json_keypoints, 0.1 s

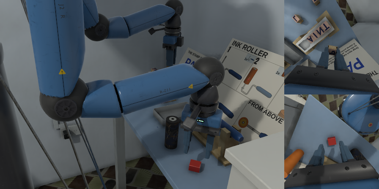R 371 -252 71, 0 0 -100, -72 69 0, 46. L 555 233 129, 1 0 -100, 74 67 1, 21. Base. Camera 8 -707 526, 36 81 -46, 92 -40 1
{"right": {"points": [370.9, -252.3, 191.3, 394.5, -275.0, 71.2, 346.7, -229.3, 71.3]}, "left": {"points": [553.4, 233.2, 248.8, 569.9, 246.9, 129.0, 539.6, 219.6, 128.6]}, "base": [0.0, 0.0, 0.000]}

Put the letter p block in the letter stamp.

{"right": {"points": [370.6, -252.3, 191.4, 394.3, -275.0, 71.4, 346.5, -229.3, 71.5]}, "left": {"points": [528.9, 196.3, 259.5, 543.5, 202.5, 139.5, 515.1, 190.4, 139.4]}, "base": [0.0, 0.1, 0.000]}
